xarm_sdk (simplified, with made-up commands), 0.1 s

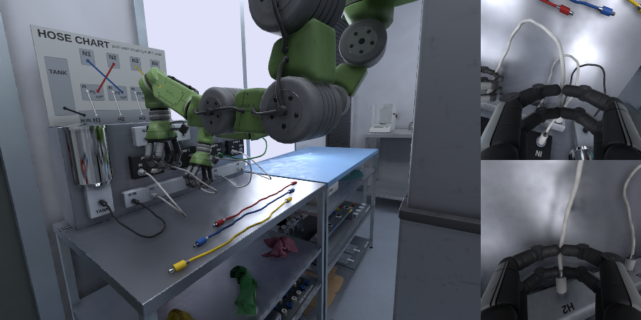R 623 -17 887, 0 33 -94, 3 94 33, 0, tips 18 -8 131, 18 7 131, -18 9 130, -18 -9 131. L 540 164 1014, 1 0 -100, -34 94 0, 1, tips 19 9 131, 18 -8 131, -18 -6 129, -18 6 128. Base. Camera -105 571 1163, 63 -75 -18, -77 -64 -5
right.set_servo_cartesian([623.5, -17.4, 886.9, 160.7, -0.6, 178.6])
right.set_gripper_position(0)
right.move_thumb(18.4, -8.2, 131.3)
right.move_index(18.4, 7.4, 130.6)
right.move_middle(-18.4, 8.8, 130.4)
right.move_ring(-18.4, -9.4, 130.6)
left.set_servo_cartesian([539.9, 164.0, 1013.7, -179.7, 0.2, -160.1])
left.set_gripper_position(6)
left.move_thumb(18.5, 9.0, 130.6)
left.move_index(18.4, -7.9, 130.9)
left.move_middle(-18.4, -6.1, 128.6)
left.move_ring(-18.4, 6.0, 128.5)
base.move(0.0, 0.0, 0.0)

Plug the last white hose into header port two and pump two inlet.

right.set_servo_cartesian([634.3, -19.7, 890.5, 160.8, -0.1, 178.6])
right.move_thumb(18.3, 4.7, 121.9)
right.move_index(18.4, -11.4, 117.6)
right.move_middle(-18.4, -8.7, 118.8)
right.move_ring(-18.4, 9.1, 118.8)
left.set_servo_cartesian([542.0, 163.8, 1012.5, -179.9, 0.0, -160.1])
left.set_gripper_position(3)
left.move_thumb(18.5, 2.5, 126.8)
left.move_index(18.4, 1.7, 124.7)
left.move_middle(-18.4, -0.7, 125.2)
left.move_ring(-18.4, 0.7, 125.1)
base.move(-0.3, 0.0, 0.0)
